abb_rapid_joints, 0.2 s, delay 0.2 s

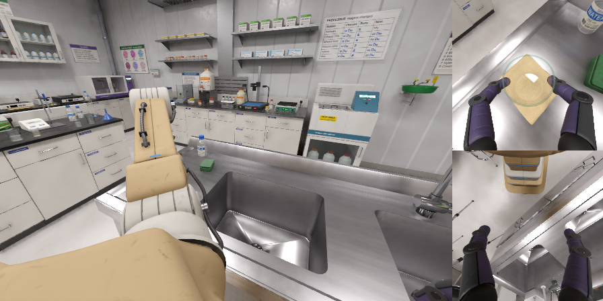R joints 164 -16 -121 82 -27 74 124, 281 40 305, 0 0 -100, 0 100 0, 126, tips 0 -74 146, 0 74 147. L joints 7 118 -93 70 0 8 -94, 18 923 96, 1 64 -77, 100 -2 0, 64, tips 0 43 146, 0 -38 147. Torso joints 465. Camera 51 93 517, 29 86 -42, 95 -32 0
T_ROB_R: MoveAbsJ [163.7,-16.1,-121.3,81.6,-26.7,73.7,123.9], vmax, fine, tool0;
T_ROB_R: g_MoveTo 126.1;
T_ROB_R: Set_thumb [0.0,-74.4,146.1];
T_ROB_R: Set_index [0.0,73.6,146.7];
T_ROB_L: MoveAbsJ [7.1,118.2,-93.4,70.1,-0.1,8.2,-93.6], vmax, fine, tool0;
T_ROB_L: g_MoveTo 64.5;
T_ROB_L: Set_thumb [0.0,42.7,146.2];
T_ROB_L: Set_index [0.0,-38.4,146.7];
Set_torso [464.9];

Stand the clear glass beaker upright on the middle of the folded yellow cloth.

T_ROB_R: MoveAbsJ [163.7,-16.2,-121.4,81.5,-26.7,73.8,123.9], vmax, fine, tool0;
T_ROB_L: MoveAbsJ [7.1,116.6,-93.5,69.6,0.0,6.6,-93.6], vmax, fine, tool0;
T_ROB_L: g_MoveTo 49.7;
T_ROB_L: Set_thumb [0.0,26.1,144.1];
T_ROB_L: Set_index [0.0,-13.0,141.5];
